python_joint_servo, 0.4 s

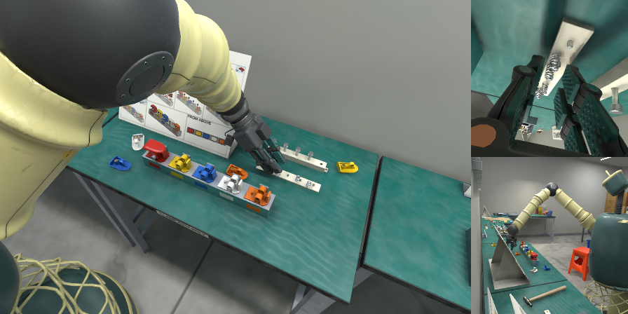R joints 134 18 20 101 -83 -65 -46, 801 -343 45, 17 -62 -77, 96 27 0, 24. Torso joints 465. Base. Camera 377 -571 637, 48 42 -77, 67 -74 1
arm.servo_j([2.335, 0.315, 0.341, 1.770, -1.447, -1.126, -0.811])
arm.gripper.move(0.024)
torso.move(0.465)
base.move(0.000, 0.000, 0.000)

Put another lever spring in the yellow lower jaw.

arm.servo_j([2.333, 0.311, 0.339, 1.769, -1.445, -1.131, -0.814])
arm.gripper.move(0.007)
